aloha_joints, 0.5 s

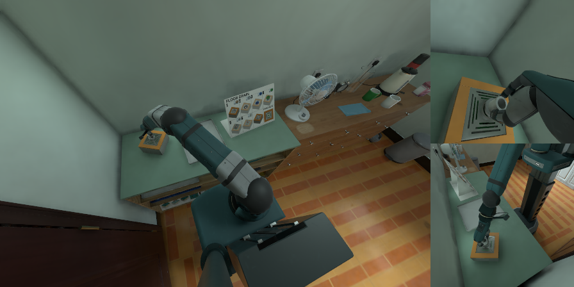R joints -28 70 64 10 0, 696 354 932, 0 0 -100, 88 47 0, 12, tips 16 28 124, 16 65 125, 6 45 62. Torso joints 790. Base. Camera 5 148 1728, 50 -19 -85, -36 -93 0
[-0.487, 1.217, 1.110, 0.171, -0.002, 0.13, 0.016, 0.028, 0.124, 0.016, 0.065, 0.125, 0.006, 0.045, 0.062, 0.790, 0.000, 0.000, 0.000]

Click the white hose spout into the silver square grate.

[-0.488, 1.244, 1.091, 0.163, -0.002, 0.00, 0.018, 0.053, 0.115, 0.020, 0.040, 0.115, 0.006, 0.044, 0.063, 0.790, 0.000, 0.000, 0.000]
